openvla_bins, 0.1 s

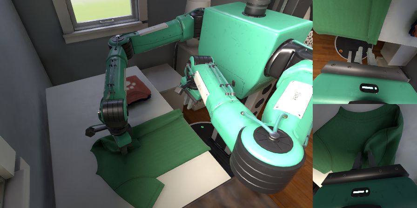R -131 177 702, 0 74 67, -50 -58 65, 19. L 137 1 777, -7 63 77, -50 -69 52, 16. Base. Camera 628, 0 -74 -67

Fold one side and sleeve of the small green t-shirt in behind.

127 127 129 128 128 128 24 128 128 128 128 128 128 37 128 128 128
